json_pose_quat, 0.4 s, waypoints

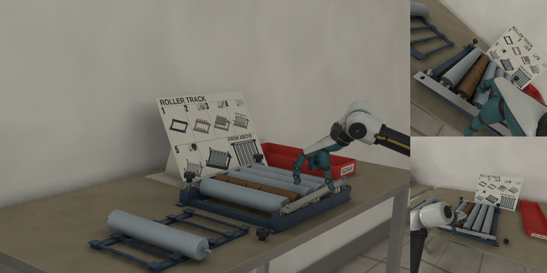R 455 -400 101, 0 0 -100, 98 -20 0, 85, tips 15 -4 124, 24 94 126, 6 97 126, -10 40 66, -22 40 59. Base. Camera 101 1214 532, 38 -90 -19, -92 -40 5
{"arm": {"position": [0.455, -0.400, 0.101], "rotation": [0.000, 0.776, 0.631, -0.001], "gripper": 0.085, "thumb": [0.015, -0.004, 0.124], "index": [0.024, 0.094, 0.126], "middle": [0.006, 0.097, 0.126], "ring": [-0.010, 0.040, 0.066], "little": [-0.022, 0.040, 0.059]}, "base": [0.000, 0.000, 0.000]}

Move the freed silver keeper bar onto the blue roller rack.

{"arm": {"position": [0.455, -0.399, 0.090], "gripper": 0.059, "thumb": [0.015, 0.007, 0.124], "index": [0.024, 0.077, 0.125], "middle": [0.006, 0.079, 0.125]}}
